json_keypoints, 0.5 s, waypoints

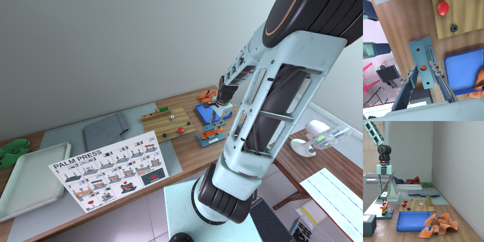R 388 -171 157, 0 0 -100, 98 19 0, 36. Base. Camera -5 119 736, 62 -13 -78, -21 -98 0
{"arm": {"points": [388.0, -170.5, 277.4, 360.3, -176.1, 157.6, 414.9, -165.5, 157.3]}, "base": [0.0, 0.0, 0.000]}

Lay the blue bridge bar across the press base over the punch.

{"arm": {"points": [388.3, -170.5, 273.8, 378.0, -172.7, 153.9, 397.7, -168.9, 153.8]}}
